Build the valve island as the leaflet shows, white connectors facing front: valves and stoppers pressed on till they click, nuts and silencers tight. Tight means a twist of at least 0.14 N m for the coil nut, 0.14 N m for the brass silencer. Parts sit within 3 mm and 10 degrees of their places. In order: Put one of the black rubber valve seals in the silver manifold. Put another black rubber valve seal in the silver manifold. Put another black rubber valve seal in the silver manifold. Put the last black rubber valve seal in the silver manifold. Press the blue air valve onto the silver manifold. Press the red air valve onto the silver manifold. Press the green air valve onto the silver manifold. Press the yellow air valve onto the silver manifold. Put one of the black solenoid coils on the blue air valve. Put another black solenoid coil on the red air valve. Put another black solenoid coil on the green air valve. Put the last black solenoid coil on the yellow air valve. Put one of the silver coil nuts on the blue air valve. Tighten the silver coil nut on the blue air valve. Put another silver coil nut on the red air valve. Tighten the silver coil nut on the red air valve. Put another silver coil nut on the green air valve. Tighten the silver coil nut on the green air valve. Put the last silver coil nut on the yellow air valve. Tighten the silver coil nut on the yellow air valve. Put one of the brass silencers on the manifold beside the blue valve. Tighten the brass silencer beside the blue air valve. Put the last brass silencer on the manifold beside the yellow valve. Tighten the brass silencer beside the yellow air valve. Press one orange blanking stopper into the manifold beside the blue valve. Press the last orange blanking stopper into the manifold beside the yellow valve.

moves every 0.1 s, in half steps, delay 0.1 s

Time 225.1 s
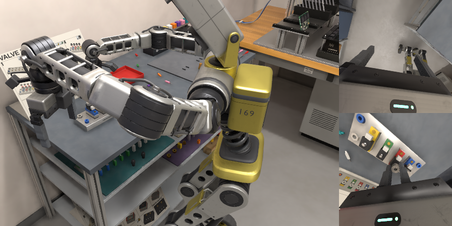C536 R425678524499600500515500401021e490623556 L432625402500600500529500596110e491581362

R498516501500508500500
R499508498500548500500
R499504498500592500500
R499504498499612498500
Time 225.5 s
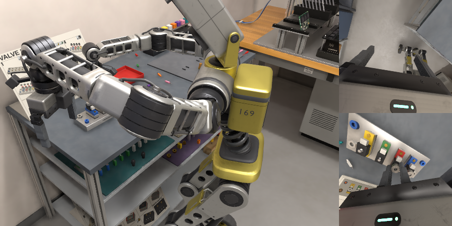C536 R425680524499600500479500402021e490625555 L432625402500600500529500596110e491581362

R499504498500616500500
R499504498500616500500
R499504498498616501500
R499502498498616501500
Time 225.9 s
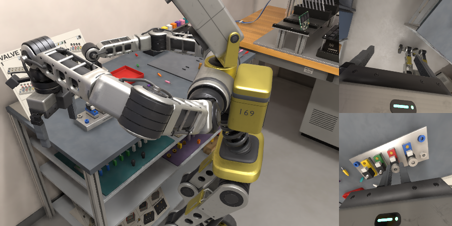C536 R424680524500600500417500444021e490625555 L432625402500600500529500596110e491581362

R499502498500616500500
R497502499500616500500
R497502499498616501500
R497502499498616501500
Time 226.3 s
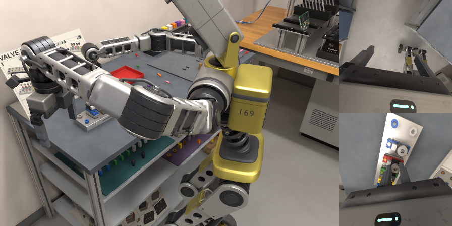C536 R424680524500600501404500528021e489625554 L432625402500600500529500596110e491581362

R498502501498616501500
R498502501500616500500
R498502501500616500500
R500502500500616500500
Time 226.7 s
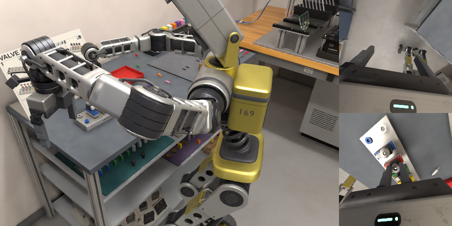C536 R424680524500600500461500592021e489626554 L432625402500600500529500596110e491581362

R500502500500616500500
R501502502500614500500
R501502502500614500500
R501502502500616500500e504494505
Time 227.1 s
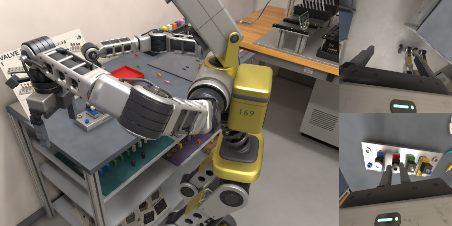C536 R424680525500600500546500589021e490626555 L432625402500600500529500596110e491581362

R503500501500616500500
R503502501500614500500
R502500499500614500500
R502500499500616500500
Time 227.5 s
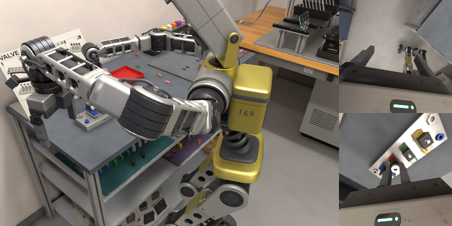C536 R425680524500600500598500521021e490626555 L432625402500600500529500596110e491581363

R502500499500616500500
R502500499500614500500
R502500499500606500500
R502500499500566500500
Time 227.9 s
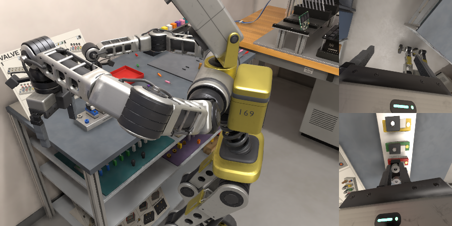C536 R425680524500600500573500432021e490626555 L432625402500600500529500596110e491581363

R502500499500524500500
hold
hold
R502500499500500500515
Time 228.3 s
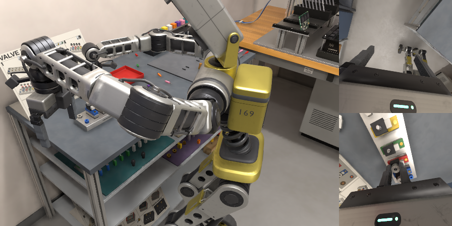C536 R425680524500600500565500424021e490626555 L432625402500600500529500596110e491581363

R502500499500500500508
R502500499500498500500
hold
R498500501500492500500
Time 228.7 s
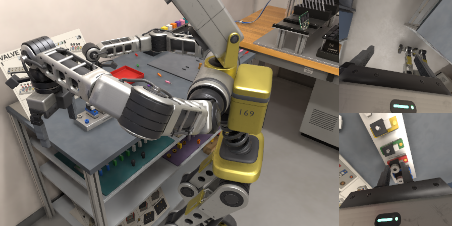C536 R425680524500600500565500424029e490626555 L432625402500600500529500596110e491581363

R498500501500454500500
R500500500500410500500
R499498498500392500500
R497498499500390500500
